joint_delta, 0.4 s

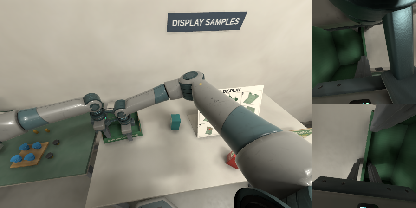R joints 81 5 -109 90 81 -70 -5, 539 69 15, 0 0 -100, 100 5 0, 30. L joints 73 39 -91 106 78 -84 -19, 545 190 56, -7 0 -100, -100 -5 7, 0. Torso joints 805. Base. Head -11 45. Camera 135 -15 683, 69 -14 -70, -20 -98 0

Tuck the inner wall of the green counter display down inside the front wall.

R515503507511513491502500 L499501499502497503501500 B500500500 E501500
